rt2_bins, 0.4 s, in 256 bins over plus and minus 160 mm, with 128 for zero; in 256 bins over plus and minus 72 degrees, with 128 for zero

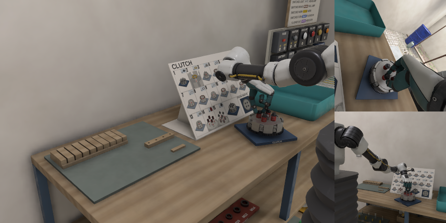R 520 -380 96, 0 -1 -100, -72 -69 1, 7, tips 10 31 124, 17 60 125, 7 45 63, -10 43 56, -22 42 51. Base. Camera -14 593 512, 68 -63 -37, -68 -73 -1

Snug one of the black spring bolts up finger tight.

0 128 128 130 129 128 141 232 130 127 128 128 129 128 128 126 131 128 127 129 128 126 131 128 128 128
